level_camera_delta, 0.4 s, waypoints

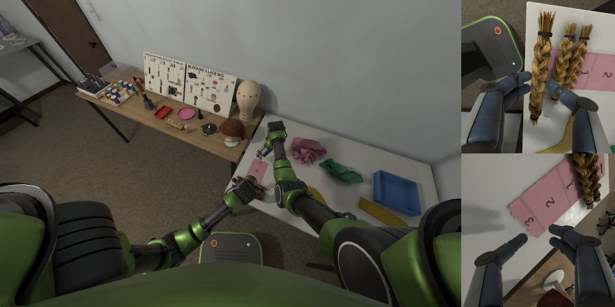R 198 819 504, -36 90 -24, -75 -43 -50, 34, tips 0 -26 145, 12 25 147, -12 25 147. L 87 807 267, 1 100 4, 43 -4 90, 23, tips 0 21 146, 12 -19 146, -12 -19 146. Base. Camera 1644, 0 84 54, 100 0 0

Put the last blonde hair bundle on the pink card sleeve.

R501505503501500499500t500500500i500500500m500501500 L500501500500499500485t500490497i500510496m500510496 B500499500
